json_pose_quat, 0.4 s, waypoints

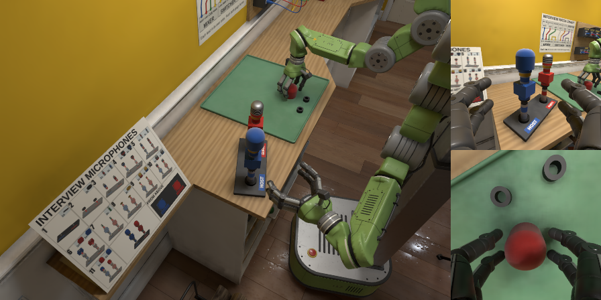R 368 -342 37, 0 0 -100, 67 74 0, 64, tips 19 -40 146, 18 40 146, -18 40 146, -18 -40 147. L 365 275 205, 70 -71 0, -71 -70 0, 100, tips 19 58 147, 18 -58 146, -18 -58 147, -18 58 147. Base. Camera 435 830 946, 12 -64 -76, -98 -20 0
{"right": {"position": [0.368, -0.342, 0.037], "rotation": [0.000, -0.361, -0.932, 0.000], "gripper": 0.064, "thumb": [0.019, -0.040, 0.146], "index": [0.018, 0.040, 0.146], "middle": [-0.018, 0.040, 0.146], "ring": [-0.018, -0.040, 0.147]}, "left": {"position": [0.365, 0.275, 0.205], "rotation": [0.274, 0.653, -0.273, 0.652], "gripper": 0.100, "thumb": [0.019, 0.058, 0.147], "index": [0.018, -0.058, 0.146], "middle": [-0.018, -0.058, 0.147], "ring": [-0.018, 0.058, 0.147]}, "base": [0.000, 0.000, 0.000]}

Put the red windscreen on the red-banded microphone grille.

{"right": {"position": [0.368, -0.343, 0.036], "rotation": [-0.005, -0.358, -0.934, 0.002], "gripper": 0.062, "thumb": [0.019, -0.038, 0.146], "index": [0.018, 0.037, 0.146], "middle": [-0.018, 0.038, 0.146], "ring": [-0.018, -0.037, 0.147]}, "left": {"position": [0.365, 0.276, 0.205], "rotation": [0.277, 0.651, -0.277, 0.650], "index": [0.018, -0.058, 0.147], "middle": [-0.018, -0.059, 0.147]}}
